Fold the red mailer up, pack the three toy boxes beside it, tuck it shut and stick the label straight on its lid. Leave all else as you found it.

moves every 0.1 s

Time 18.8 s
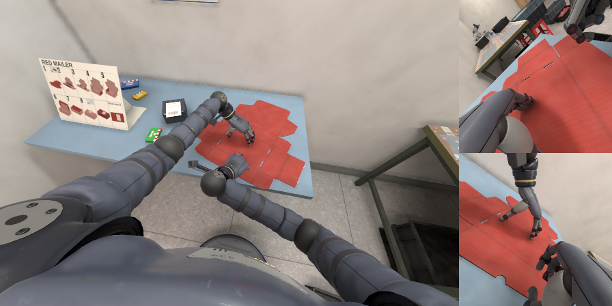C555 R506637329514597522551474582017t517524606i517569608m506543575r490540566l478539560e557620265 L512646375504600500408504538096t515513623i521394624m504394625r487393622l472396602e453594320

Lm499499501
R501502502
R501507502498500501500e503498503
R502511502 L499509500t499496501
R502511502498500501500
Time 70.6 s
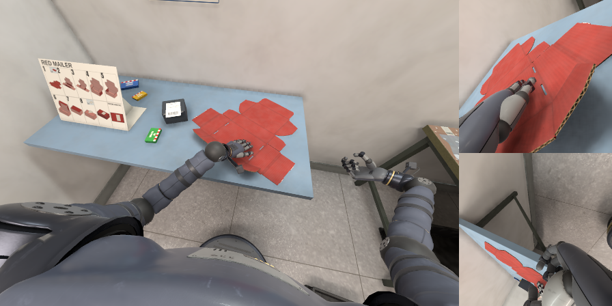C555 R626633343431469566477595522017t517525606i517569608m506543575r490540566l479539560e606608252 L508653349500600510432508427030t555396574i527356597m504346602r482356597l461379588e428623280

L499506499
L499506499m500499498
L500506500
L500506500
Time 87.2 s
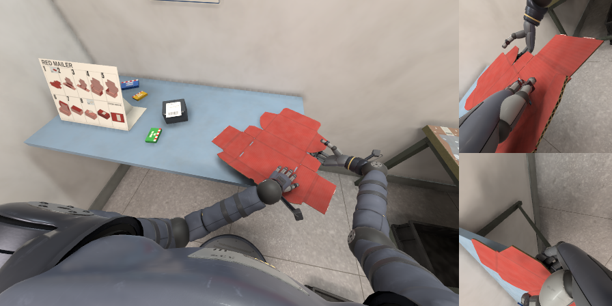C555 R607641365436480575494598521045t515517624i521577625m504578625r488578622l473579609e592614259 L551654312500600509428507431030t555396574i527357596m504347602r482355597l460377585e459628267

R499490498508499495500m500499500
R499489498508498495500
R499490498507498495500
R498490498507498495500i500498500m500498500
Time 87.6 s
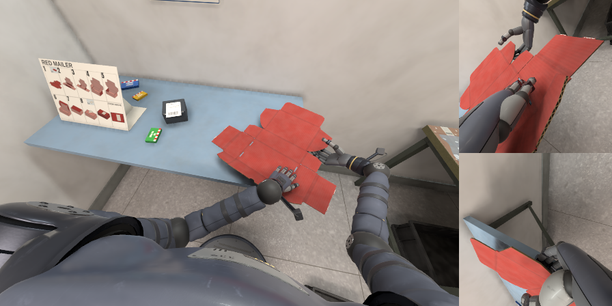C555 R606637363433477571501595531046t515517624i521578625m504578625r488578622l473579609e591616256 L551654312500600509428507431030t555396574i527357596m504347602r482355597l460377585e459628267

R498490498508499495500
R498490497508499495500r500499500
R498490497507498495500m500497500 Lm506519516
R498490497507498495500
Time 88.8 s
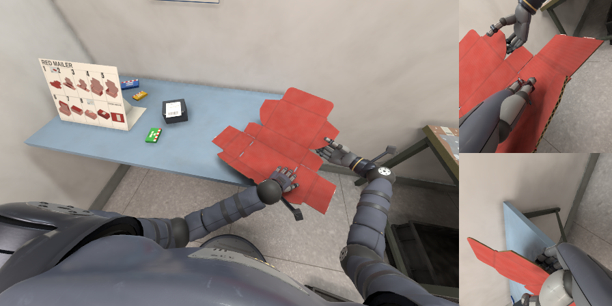C555 R601624357423474558519577560044t515517624i521576625m504577625r487577621l473579609e587621249 L551654312500600509428507431030t555396574i527357596m504346602r482355597l460377585e459628267

R496493495507498495500
R496493495507498495500r500499500
R496494494507498495500i500500499
R496494494507498494500
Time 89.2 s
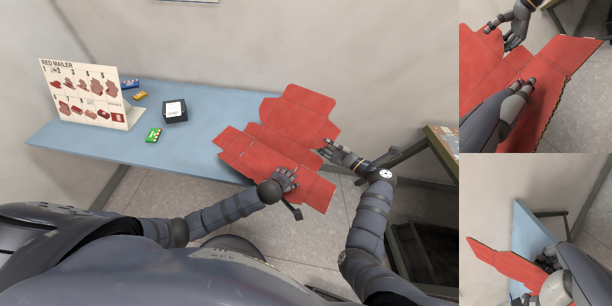C555 R599621354419474553523569569044t515517624i521576625m504577625r487577621l473579609e585622247 L551654312500600509428507431030t555396574i527357596m504346602r482355597l460377585e459628267

R496494494507498494500m500497500
R496494493506499495500i500500501
R495494493506499495500m500497500
R495494494506498495500
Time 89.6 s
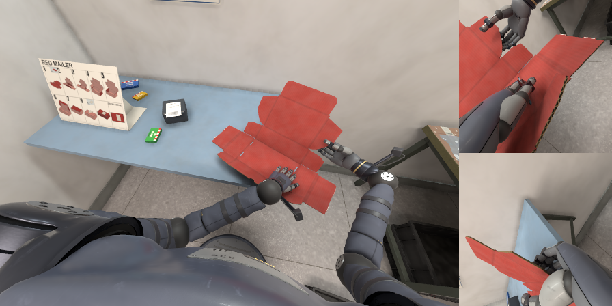C555 R597619351416477549528560575045t515517624i521577626m504577625r487577621l473579609e584624244 L551654312500600509428507431030t555396574i527357596m505346602r482355597l460377585e459628267

R495496495505498496500r500499501
R496498496503499498500 Lm506520517
hold
R500500500500500500500
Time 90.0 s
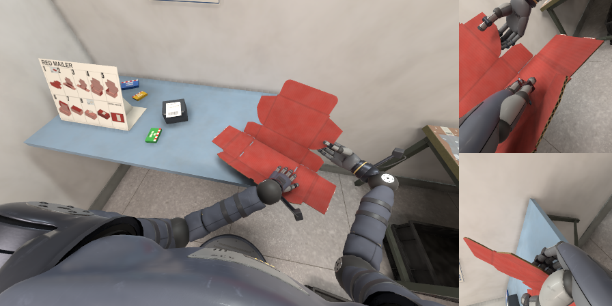C555 R596617350415478547529556578044t515517624i521576626m504576625r487577622l473579609e582625243 L551654312500600509428507431030t555396574i527357596m505347602r482355597l460377585e459628267

Rr501500499
hold
Rm500498500
Rr500499500
hold
Rm500498499
Rr499499500
hold
Lm505519517
R499499499501499499500
R498498497502499498500
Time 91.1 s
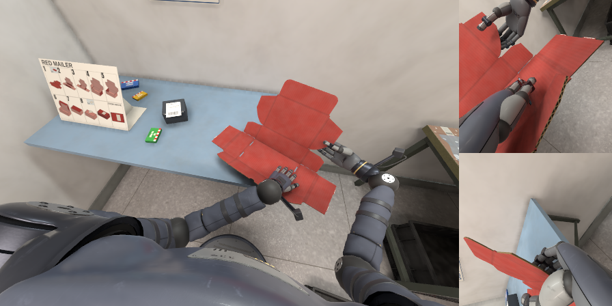C555 R595617349414478547529555579044t515517624i521576626m504577625r487577622l473579609e582625242 L551654312500600509428507431030t555396574i527357596m504346602r482355597l460377585e459628267

R496497495504499497500
R495497494505499496500
R494497493505498495500m500498500
R494497492505498495500
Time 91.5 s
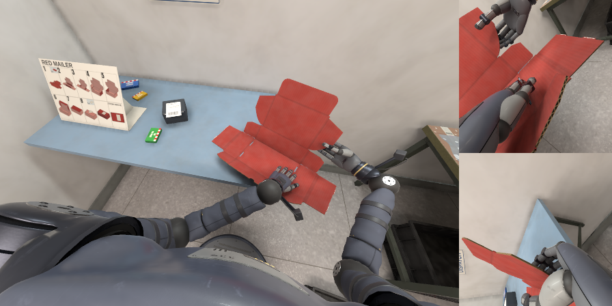C555 R593615346412481544531547583044t515517624i521576626m504577625r487578622l473579609e581625240 L551654312500600509428507431030t555396574i527357596m505346602r482355597l460377585e459628267

R493497491505498495500
R493497491505498495500
R493498492505499495500
R494498492505499495500
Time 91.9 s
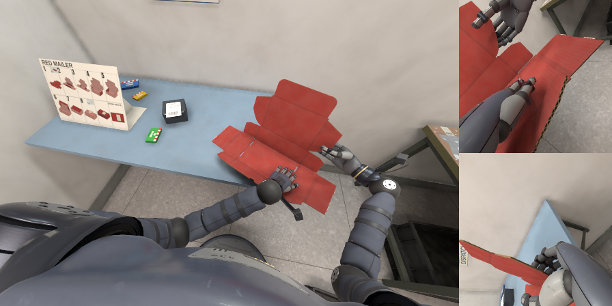C555 R590614342410485541533537587044t515517624i521576626m504577625r487578622l473579609e579627237 L551654312500600509428507431030t555396574i527357596m504346602r482355597l460377585e459628267

R493498492505498495500
R493499492505498495500r501498499
R493500492505498495500e499502490
R493501492505499495500e502501487 Lm505520517
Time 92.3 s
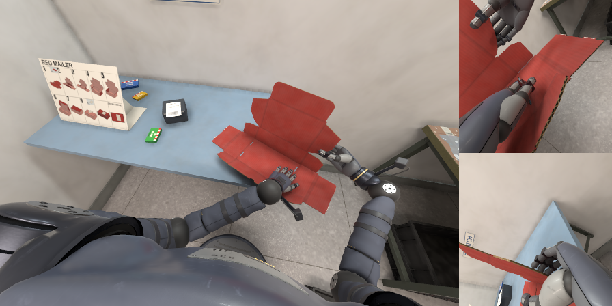C555 R587613338408489537533528590044t515517624i521576626m504576625r488578621l473579609e578627234 L551654312500600509428507431030t555396574i527357596m505346602r482355597l460377585e459628267

R494501492505499495500m500499500
R494501492505498495500e502501488
R493501492505498495500m499500500r499498500
R493501492505499495500
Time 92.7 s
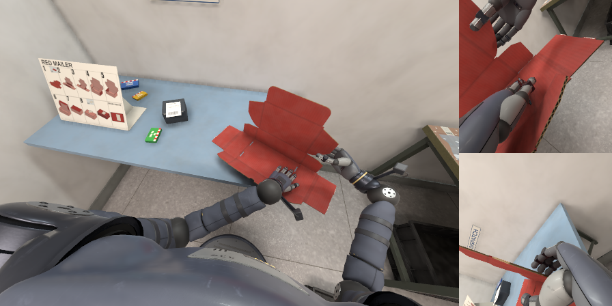C555 R583613334407493535533518593044t515517624i521576626m504576625r488578621l473579609e578628229 L551654312500600509428507431030t555396574i527357596m504347602r482355597l460377585e459628267

R493502492505500495500
R494502491506500495500
R494503491506500496500e495501489
R494504491505500496500m501500500r500497500
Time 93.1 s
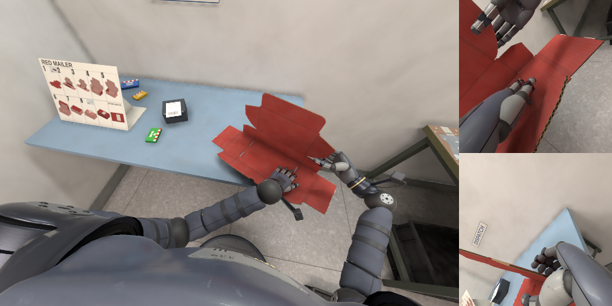C555 R580614330406497535535507594044t515517624i521576626m503576625r487578621l473579609e576629225 L551654312500600509428507431030t555396574i527357596m505347602r482355597l460377585e459628267

R493504491505500496500e499500487
R493504491506500496500
R494505492506499495500e499500488
R494505492505499495500e500499488
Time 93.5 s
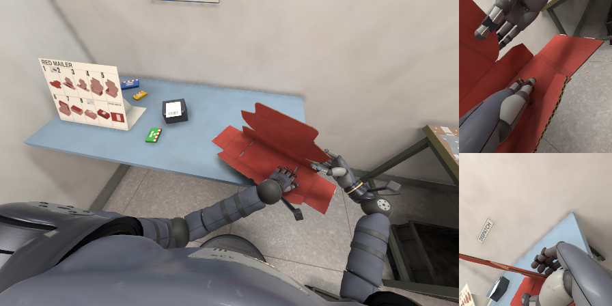C555 R577616326406501534534496594044t515517624i521576626m504576625r488578622l473579609e574629220 L551654312500600509428507431030t555396574i527357596m505347602r482355597l460377585e459628267

R494506492505500496500e500499488
R494506492506500496500
R494506493506500496500e498499490
R494506493505500496500r500497500
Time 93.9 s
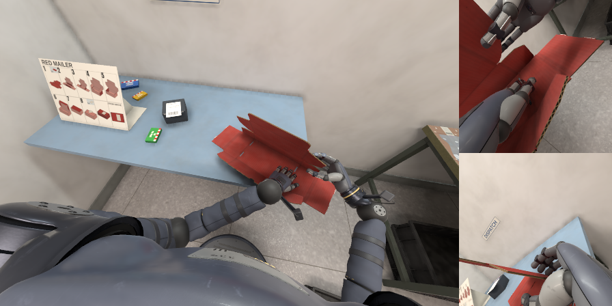C555 R575618323406504535534486593044t515517624i521576626m504576625r488578622l473579609e574629215 L551654312500600509428507431030t555396574i527357596m505347602r482355597l460377585e459628267

R495507493505500496500e500499490
R495508494504500497500
R497507496503500497500 Lm504519517
R498505497503500498500
